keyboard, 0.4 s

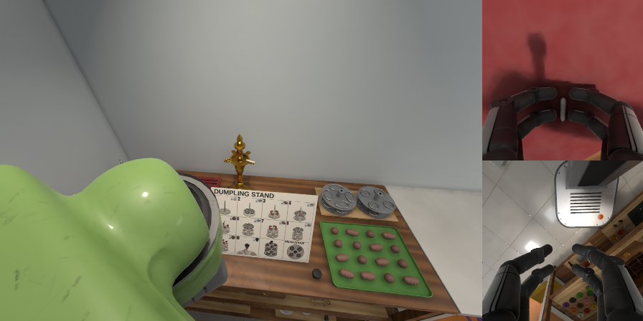R 238 846 -116, 0 100 0, -64 0 77, 29, tips 18 -23 147, 18 23 146, -18 23 146, -18 -23 147. L -336 836 545, 0 100 0, 66 0 -75, 16, tips 18 16 131, 18 -16 131, -18 -16 131, -18 16 131. Base. Head 50 42. Camera 1654, 0 67 74, 100 0 0

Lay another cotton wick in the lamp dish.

L> f8 x1
